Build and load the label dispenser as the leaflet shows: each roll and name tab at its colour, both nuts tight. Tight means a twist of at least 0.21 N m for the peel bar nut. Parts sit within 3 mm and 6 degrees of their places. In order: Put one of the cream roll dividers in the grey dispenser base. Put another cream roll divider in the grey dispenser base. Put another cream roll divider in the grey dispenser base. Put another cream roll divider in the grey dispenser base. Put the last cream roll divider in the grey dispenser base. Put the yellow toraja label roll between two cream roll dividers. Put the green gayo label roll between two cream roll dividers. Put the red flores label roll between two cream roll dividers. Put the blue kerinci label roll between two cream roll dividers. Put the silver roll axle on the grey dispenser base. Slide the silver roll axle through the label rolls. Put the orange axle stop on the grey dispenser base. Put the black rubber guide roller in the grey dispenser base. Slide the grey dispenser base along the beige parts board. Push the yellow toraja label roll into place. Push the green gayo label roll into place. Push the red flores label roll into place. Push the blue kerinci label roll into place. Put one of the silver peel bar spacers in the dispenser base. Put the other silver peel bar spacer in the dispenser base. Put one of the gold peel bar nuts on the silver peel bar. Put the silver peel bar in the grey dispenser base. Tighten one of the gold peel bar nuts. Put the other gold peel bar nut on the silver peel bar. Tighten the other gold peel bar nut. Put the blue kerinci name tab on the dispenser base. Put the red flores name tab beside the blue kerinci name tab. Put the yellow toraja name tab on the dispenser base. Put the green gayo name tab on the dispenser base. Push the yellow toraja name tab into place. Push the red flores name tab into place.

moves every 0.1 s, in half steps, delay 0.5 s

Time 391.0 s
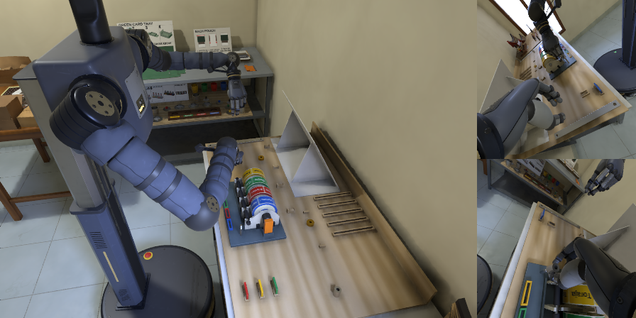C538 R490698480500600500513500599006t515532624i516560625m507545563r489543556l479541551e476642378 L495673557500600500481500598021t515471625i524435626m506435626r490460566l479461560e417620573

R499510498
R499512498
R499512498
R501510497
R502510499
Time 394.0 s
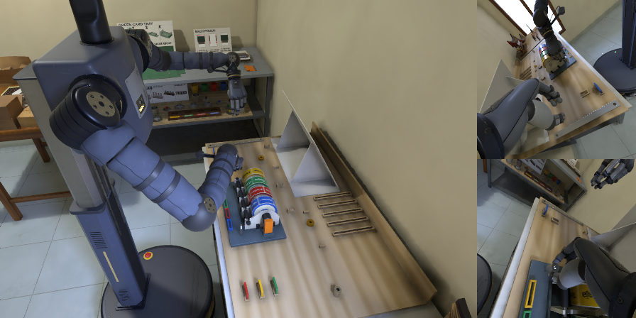C538 R490705480500600500513500599006t517532624i516560625m507545563r489543556l479541551e473644379 L495673557500600500481500598021t515471625i524435626m506435626r490460566l479461560e417620573

R500510500
R499506498
R499504498
hold
R500502500
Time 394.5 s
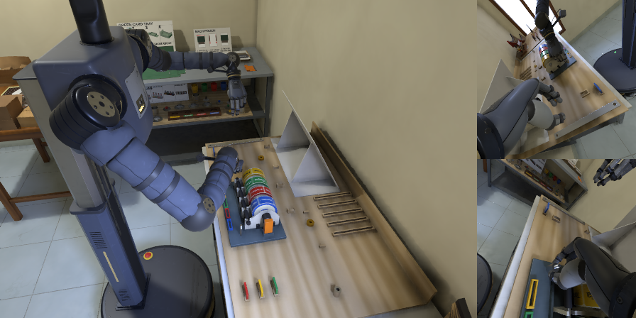C538 R490708480500600500513500599006t516532624i516560625m507545563r489543556l479541551e473645380 L495673557500600500481500598021t515471625i524435626m506435626r490460566l479461560e417620573

hold
R500502500
hold
hold
hold
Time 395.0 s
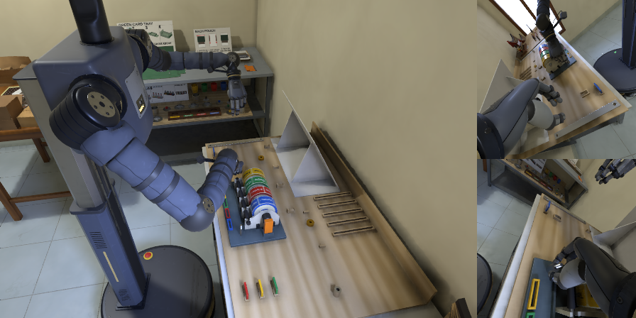C538 R490710480500600500513500599006t516532624i516560625m507545563r489543556l479541551e472646380 L495673557500600500481500598021t515471625i524435626m506435626r490460566l479461560e417620573

Rt501506498i501494498
Rt500501500i500499500
Rt500499500i500501500
Rt500497500i500503500
Rt500496500i500504500
Rt500493500i500508500m500500502r500499502l500499502
Rt499492500i499509500m500499505l500499503
Rm500499506r500498506
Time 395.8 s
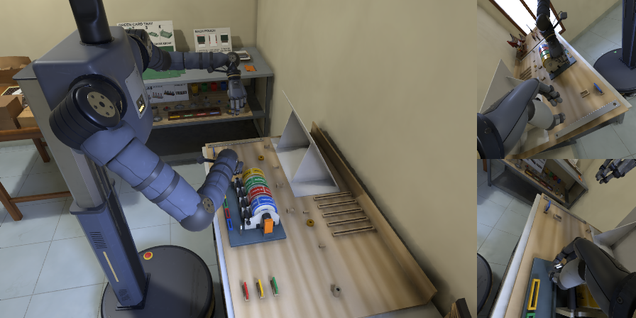C538 R490710480500600500513500599007t516531624i516561626m507545563r489543556l479541551e472646380 L495673557500600500481500598021t515471625i524435626m506435626r490460566l479461560e417620573

Rt500497500m500500506r500499504l501499505
Rm500500506
Rm500499505r500500502l500500503
Rr500500502l500500502
Rm500500502
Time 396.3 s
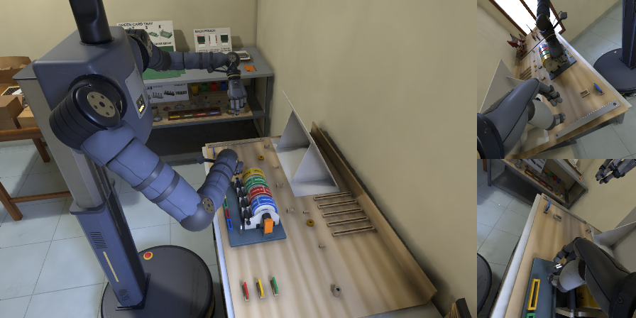C538 R490710480500600500513500599018t515524624i516569626m507545565r490542558l478541553e472646380 L495673557500600500481500598021t515471625i524435626m506435626r490460566l479461560e417620573

Rr500500502
Rm499500502r500500502l500500501
hold
hold
R500494500
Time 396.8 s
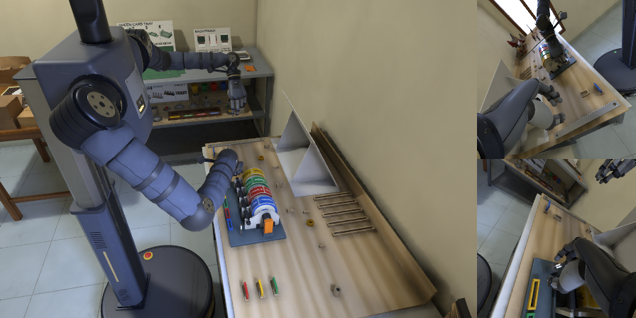C538 R490710480500600500513500599022t515521624i515573626m507543574r490541564l478540559e472646380 L495673557500600500481500598021t515471625i524435626m506435626r490460566l479461560e417620573

R500488500m500500499
R499478498
R497468499
R499462498500502500500
R501460497
R503454492500506500500
R507448486500510500500
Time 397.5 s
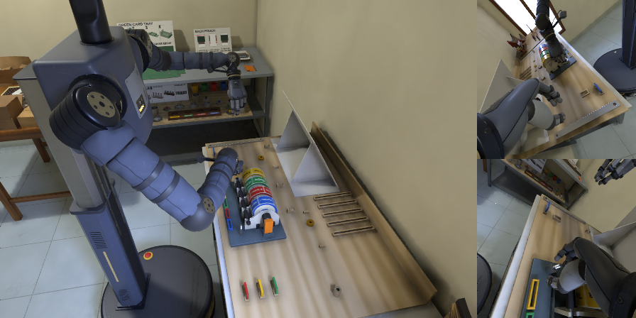C538 R490708480500600500513500599022t515521624i515573626m506543575r490541566l478540559e472645380 L495673557500600500481500598021t515471625i524435626m506435626r490460566l479461560e417620573

R515446474500516500500
R524446464500520500500
R538446456500524500500
R548448452500528500500
R553458446498530501500
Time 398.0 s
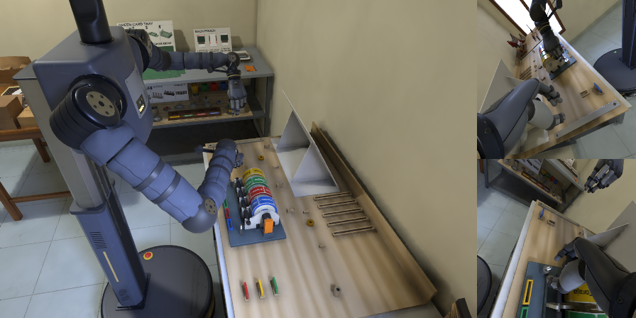C538 R490697479500600500517500599022t515521624i515573626m506543574r490541566l478540559e474644377 L495673557500600500481500598021t515471625i524435626m506435626r490460566l479461560e417620573

R557470438498530501500
R559482428500532500500e495484450
R561490421500534500500
R560494419500534500500
R559498422500532500500
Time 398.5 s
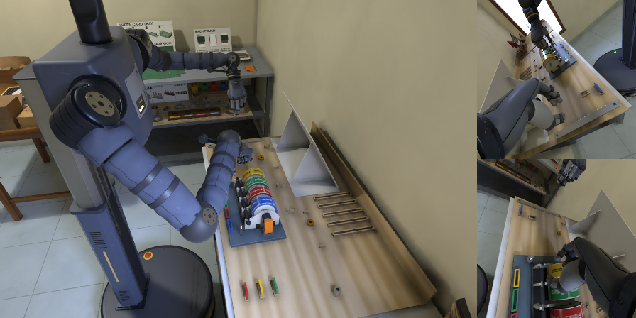C538 R499683468500600501537500593022t515521624i515573626m506543574r490541566l478540559e475641368 L495673557500600500481500598021t515471625i524435626m506435626r490460566l479461560e417620573

R560500424499532498500
R561502423497534499500
R561504421498534501500
R562504419500534500500
R562504420500534500500
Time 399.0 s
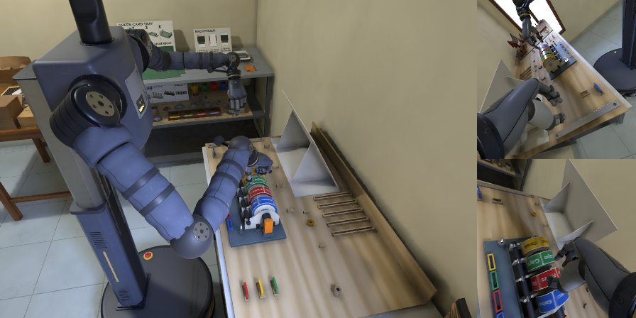C538 R515679449500600501564500577022t515521624i515573626m506543574r490541566l478540559e473637356 L495673557500600500481500598021t515471625i524435626m506435626r490460566l479461560e417620573

R563504422500532500500e498486479
R559504422499532498500
R555504423499532498500
R549514424500530500500
R546522423500526500500
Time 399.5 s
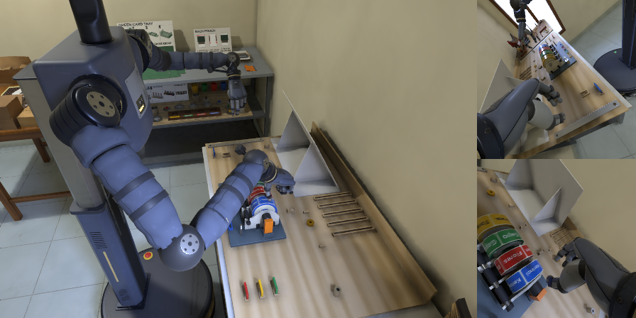C538 R532680427500600500584500554022t515521624i515573626m506543574r490541566l478540559e469635347 L495673557500600500481500598021t515471625i524435626m506435626r490460566l479461560e417620573

R544526422498524501500
R545524421499524498500
R547526418499526498500
R547528418499526498500e504494498
R547528420500524500500
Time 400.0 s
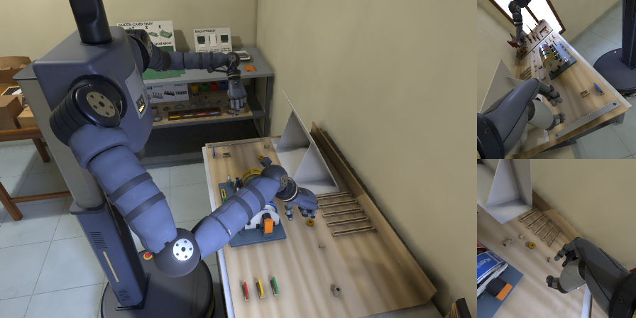C538 R547682407500600500596500528022t515521624i515573626m506543574r490541566l478540559e468632342 L495673557500600500481500598021t515471625i524435626m506435626r490460566l479461560e417620573

R547528420500524500500
R545530425500524500500
R542528433499522498500
R530530451499514498500
R519532468497508499500
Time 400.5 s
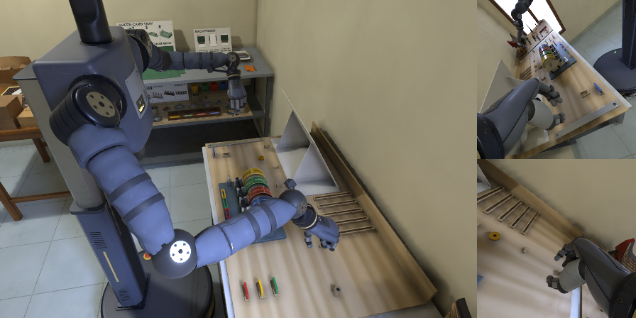C538 R559690385500600500600500505022t515521624i515573626m506543574r490541566l478540559e467631341 L495673557500600500481500598021t515471625i524435626m506435626r490460566l479461560e417620573

R511532480
R507530486
R504526494
R503518497
R501508497
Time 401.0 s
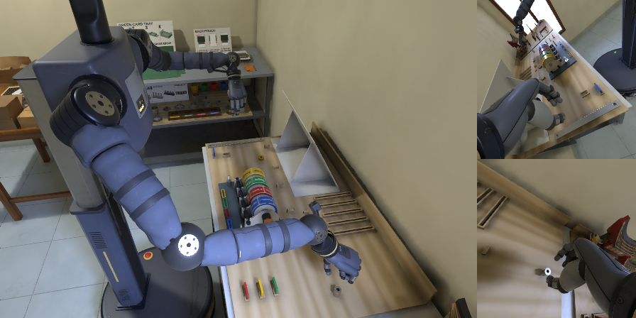C538 R570698368500600501599500487022t515521624i515573626m506543574r490541566l478540559e471631345 L495673557500600500481500598021t515471625i524435626m506435626r490460566l479461560e417620573

hold
hold
hold
hold
R500504500
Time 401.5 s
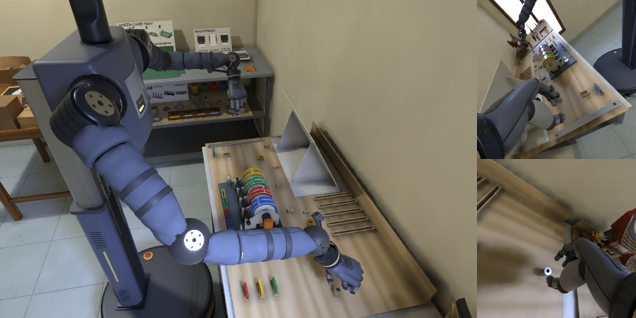C538 R571704366500600500599500486022t515521624i515573626m506543574r490541566l478540559e473633349 L495673557500600500481500598021t515471625i524435626m506435626r490460566l479461560e417620573

R500510500
R498518501
R497522499
R497522497
R497522499
R498520501
R499518498
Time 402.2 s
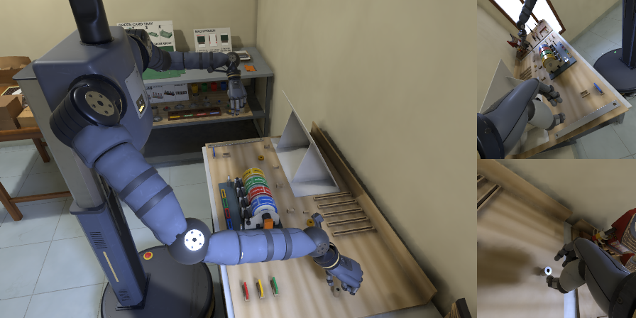C538 R571705366500600500599500486022t515521624i515573626m506543574r490541566l478540559e473633349 L495673557500600500481500598021t515471625i524435626m506435626r490460566l479461560e417620573

R499514498
R499510498
hold
hold
hold
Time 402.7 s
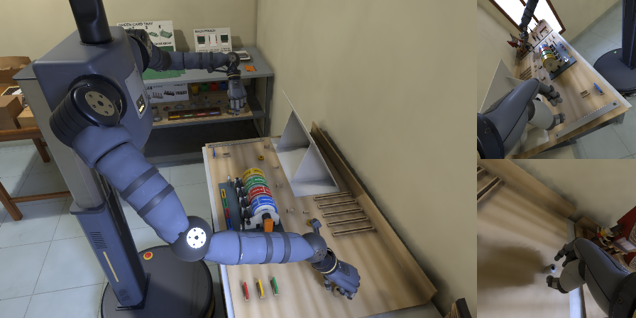C538 R571711365500600500599500486022t515521624i515573626m506543574r490541566l478540559e473634352 L495673557500600500481500598021t515471625i524435626m506435626r490460566l479461560e417620573

R501500502
R500502504
hold
hold
hold
Rt500504500i500494500
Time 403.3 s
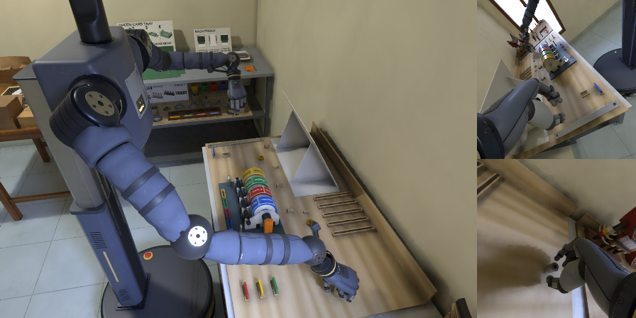C538 R571713365500600500599500486022t515521624i515573626m506543574r490541566l478540559e474635353 L495673557500600500481500598021t515471625i524435626m506435626r490460566l479461560e417620573

hold
Rt500504500i500494499
Rt500504500i500494499
Ri500495500
Rt500503500
Rt500504500i500496500
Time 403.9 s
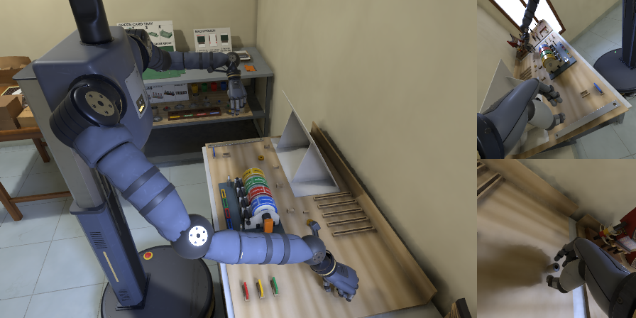C538 R571714366500600500599500486019t515522624i515570626m506543574r490541566l478540559e474635354 L495673557500600500481500598021t515471625i524435626m506435626r490460566l479461560e417620573

Ri500495500
Rt499504500i500495500
Rt500501500i500499500
Rt500505499i501495498m500501499l501500499
Rt501509497i501491496m501500497r500500497l501500498
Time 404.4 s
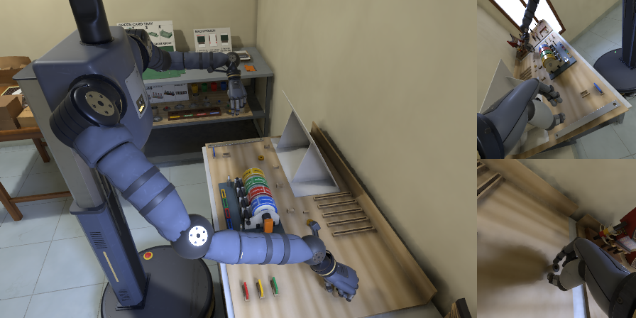C538 R571714366500600500599500486010t515527624i516563626m506543574r490541566l478540559e474635354 L495673557500600500481500598021t515471625i524435626m506435626r490460566l479461560e417620573

Rt501511497i501489496l501500497
Ri501491497m500500497r500500497
Rt501512497i501490497m500500497r500500497l501500498
Rm500500497l500500498
Ri502490497m500500497r500500497l500500498
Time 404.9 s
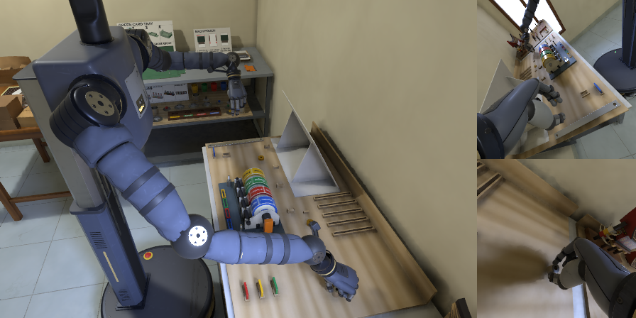C538 R571714366500600500599500486007t515530624i516560625m506544574r490541565l479540559e474635354 L495673557500600500481500598021t515471625i524435626m506435626r490460566l479461560e417620573

hold
Rt502511497m500500497r500501497l500501498
hold
Rm500500497r500501498l500501498
hold
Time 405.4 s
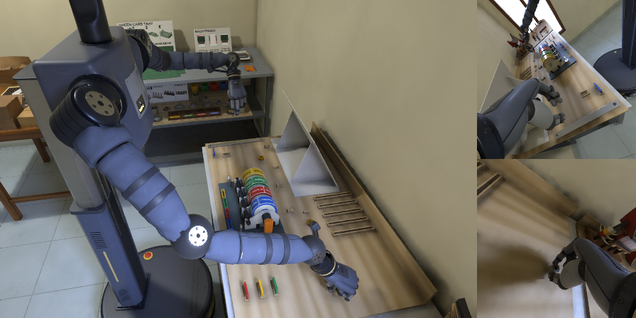C538 R571714366500600500599500486006t515531624i516559625m507544569r490540561l479540555e474635354 L495673557500600500481500598021t515471625i524435626m506435626r490460566l479461560e417620573

Rm500501498r500501498l500501498
hold
hold
R500494500
R499486498
R497478499
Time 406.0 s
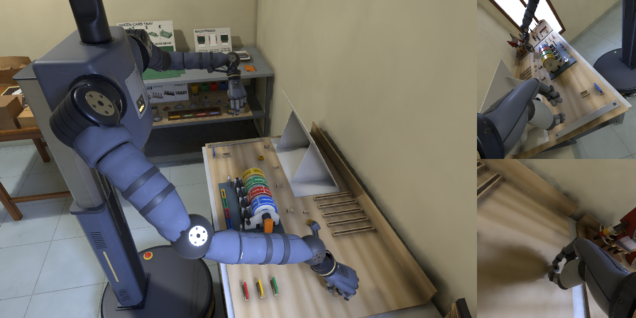C538 R571714366500600500599500486006t515531624i516560625m507544564r490542557l478541552e474635354 L495673557500600500481500598021t515471625i524435626m506435626r490460566l479461560e417620573

R497472503
R488466507
R474460515502502499500e477494460
R459456526502504499500
R447454535
R441452539501504502500
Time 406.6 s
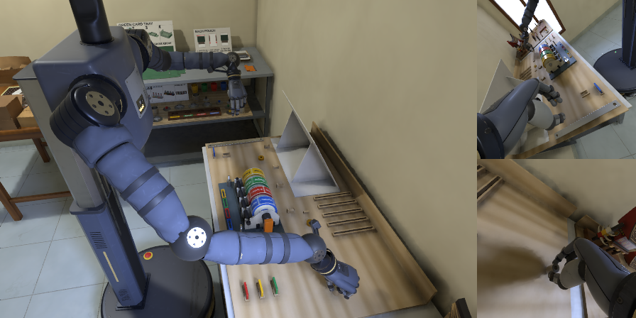C538 R571711366500600500599500486006t515531624i516560625m507545564r490542556l478542551e473635352 L495673557500600500481500598021t515471625i524435626m506435626r490460566l479461560e417620573

R436454544501504502500
R432468551501504502500
R430482557
R428492557501504502500t503511497m500500499r500501500
R427498558
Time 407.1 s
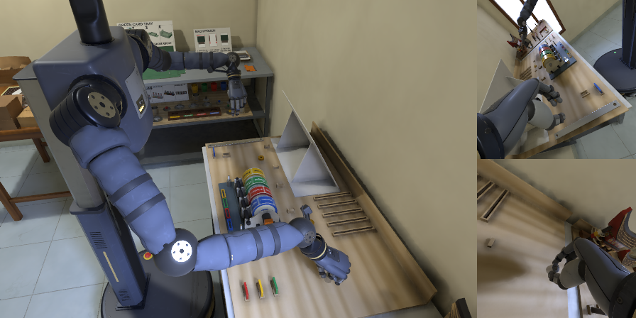C538 R562700371501600500599499485006t515531624i516560625m507545564r490542556l478542551e466634342 L495673557500600500481500598021t515471625i524435626m506435626r490460566l479461560e417620573

R424496557500504500500e477516501
R421490556
R423488555501504502500
R425490559501504502500
R428490557
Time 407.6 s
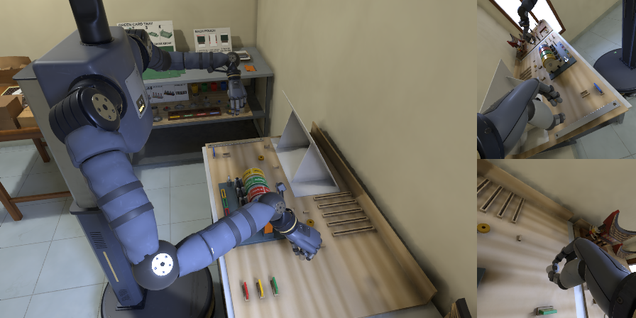C538 R544693384500600501598500481006t515531624i516560625m507545563r490542556l478542551e457637338 L495673557500600500481500598021t515471625i524435626m506435626r490460566l479461560e417620573

R430492555501504502500
R428496551
R432500550498502501500e485522526
R444504542498502501500
R459510536
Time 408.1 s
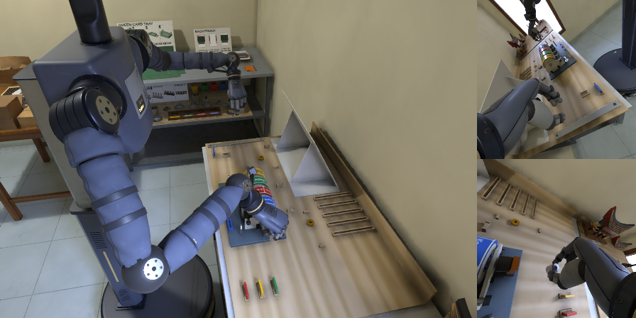C538 R524690400501600501597500477006t517531624i516560625m507545563r490543556l478542551e451642339 L495673557500600500481500598021t515471625i524435626m506435626r490460566l479461560e417620573

R473518528
R482522520
R489520511
R493518505
R498514501
